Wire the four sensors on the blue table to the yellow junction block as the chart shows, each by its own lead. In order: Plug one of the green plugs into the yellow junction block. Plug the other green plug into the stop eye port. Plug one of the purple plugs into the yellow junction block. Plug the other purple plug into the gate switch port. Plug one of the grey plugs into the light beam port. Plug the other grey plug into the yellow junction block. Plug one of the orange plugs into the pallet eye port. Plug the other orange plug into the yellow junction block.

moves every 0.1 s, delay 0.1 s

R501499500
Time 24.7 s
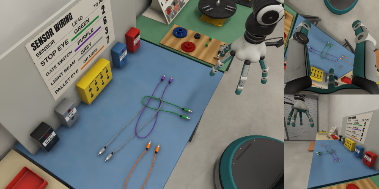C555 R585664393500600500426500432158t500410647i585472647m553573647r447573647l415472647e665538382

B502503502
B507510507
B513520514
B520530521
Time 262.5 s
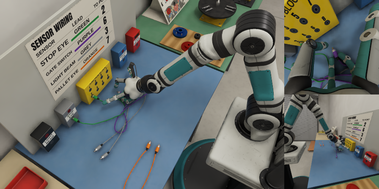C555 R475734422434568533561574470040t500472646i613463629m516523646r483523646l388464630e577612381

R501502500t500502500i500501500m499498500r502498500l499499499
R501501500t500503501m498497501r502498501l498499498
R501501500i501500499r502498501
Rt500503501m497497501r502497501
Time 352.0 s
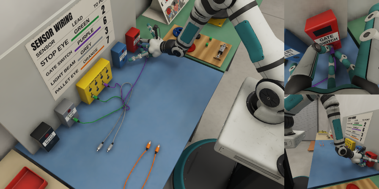C555 R500729493427545551553585503016t500486645i612463630m510513646r490513646l387463629e570608428

Rt500502502r499502501
Rl498499498
Rt500505500
Rt500506500
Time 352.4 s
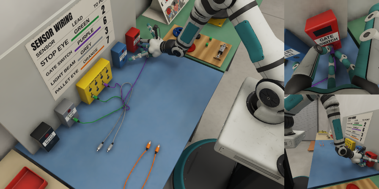C555 R499729493427545551553585503016t500488647i612463630m510514647r489515647l390464632e570608428

Rt500505497m497496498r503497498
Rt500513492i498501502m492490494r507490494l501500500
Rt500520486i495502505m488483489r512484490l503501503
Rt500520486i493503506m488483488r512484489l506502505
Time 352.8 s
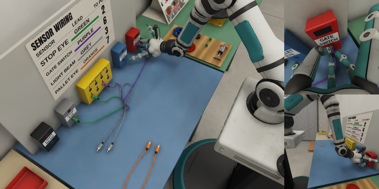C555 R499729493427545551553585503011t500491646i611464631m510513647r490513645l392465634e570608428

Ri493502506l505502504
Ri494502505l505502504
Ri494502505r511486490l505502504
Rl505501503
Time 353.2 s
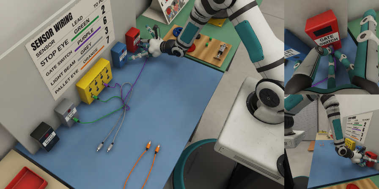C555 R499729493427545551553585503010t500491646i602467638m510512646r491512645l399467639e570608428

Rl502501502
R500499501
R499499502l503501501
R498499502l502501501
R496498503l503501501
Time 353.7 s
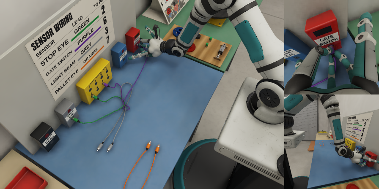C555 R499729493427545551553584503011t500492645i600468640m510512646r491512646l403469641e570608428

R495498504l505501502
R494498505
R494499505l506502503
R494499505
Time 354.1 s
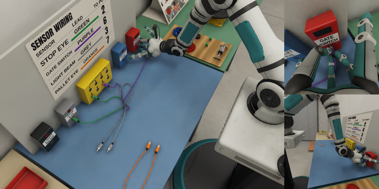C555 R499729493427545551554584502011t500492645i600468640m510513647r490513646l407470643e569608428

R494499505
hold
hold
R497501503
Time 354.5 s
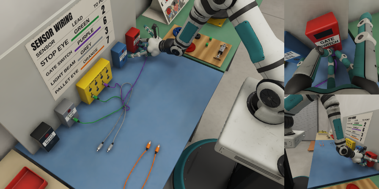C555 R498729494427545551553585503008t500496642i600468640m511512647r488511646l410471645e569608427

Rt500513491
R499501502
R500501501
R501502501
R503502500
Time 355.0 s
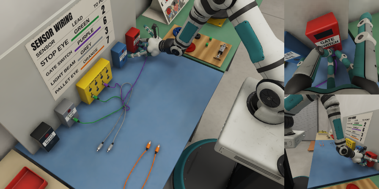C555 R498729494427545551553585503008t500496642i600468640m512511647r488510646l410471645e569608428

R503502499
R503501499
hold
R503501499
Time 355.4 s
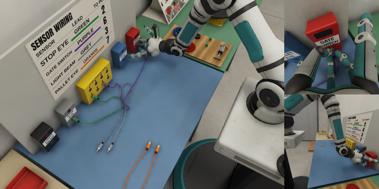C555 R498729493426544551553585503008t500496642i600468640m512511647r488510646l410471645e569608428

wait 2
R501501500t500511492i500500499m487487489r512489490l499499499
R500501500t500503498i505498496m491492494r509494495l489496494
Rt500489503i510497492m497501499r502503500l483494490
Rt500485504i513496490m499504500r500505501l485495490
Rt500484505m499505500r500506501l488496491
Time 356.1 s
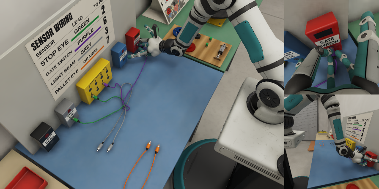C555 R498729494427544551553585503015t500488644i608465634m512512647r487511646l395466636e569608428

Rt500491503m499505500r501506501l492498493
Rt500497501r501505500l492498493
Ri502499498m500501500l496499496
R500499500t500499500m500499500l498499498
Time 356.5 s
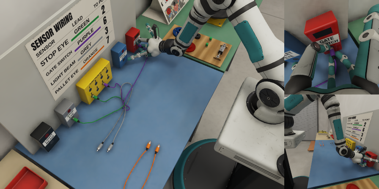C555 R498729494427545551553585503024t500481647i611464631m511517647r489517647l388464630e569608428

hold
hold
R502499499t500496501m502502500r498503500
R503500498t500495501
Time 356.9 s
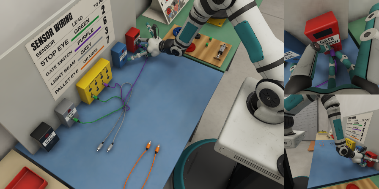C555 R498729494427545551553585503024t500480646i613463629m511516647r489518646l387463629e569608428

R503500498t500492501m504505500r495506500
R503500498t500495500m501502500r497503500
R504499498t500494500m503503500r495505501
R504499497t500494500m503503500r495506501
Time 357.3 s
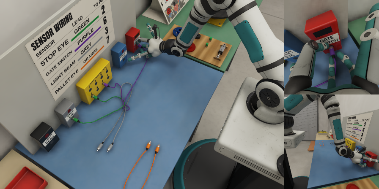C555 R499729493427545551553585503034t500474647i613463629m514519647r486520646l387463629e570608428

R503499498t500498500r495507501
hold
hold
Rt500501500m500501500
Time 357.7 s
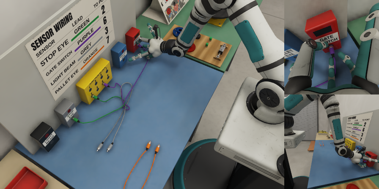C555 R500729493427545551553585503042t500471647i613463629m517522647r482525646l387463629e570608428

hold
R501499499t500499500m500501500
R502498497t500499500
R503496495r500501501
R504492492499500500500
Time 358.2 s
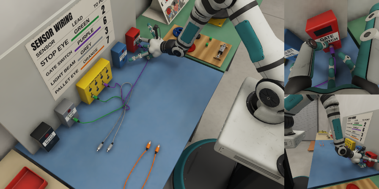C555 R500728491427545551553584503044t500471647i613463629m517523647r481525647l387463629e570607427

R506487490499499499500
R507481490500499498500r501500500
R507476490501500497500r501498499
R507473487502500496500
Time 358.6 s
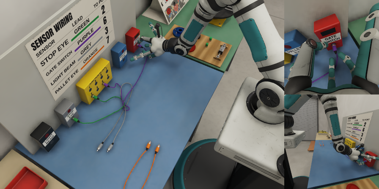C555 R503720487428547551556583503043t500471647i613463629m517523647r482525647l387463629e573599422

R508473484502500494500
R507475481502500493500r501499500
R504478478502499492500
R501480474503497491500
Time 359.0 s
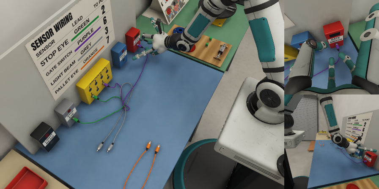C555 R505712480432552552564577506042t500471647i613463629m517523647r483524647l387463629e578588411

R500481473503497491500
R499483472502497491500
R498486471502496490500
R498487470502495490500
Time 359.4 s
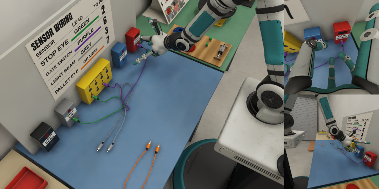C555 R505704466438560551574565513042t500471647i613463629m517523647r483524647l387463629e582581399

R498488470501494490500
R498490470501494491500
R497492470500493491500
R495493470499492491500
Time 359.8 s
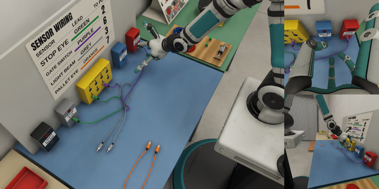C555 R504701455442567547580556520042t500471647i613463629m517523647r483524647l387463629e586576389

R494493470499492492500
R494494470499492492500
R494494471498492493500
R492495471497491494500
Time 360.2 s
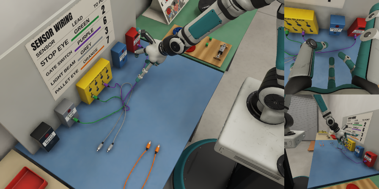C555 R501699442445574539584546529042t500471647i613463629m517523647r483524647l387463629e590573383

R492496473497491494500
R493497479498493496500
R495497485498495497500
R496498488498496498500
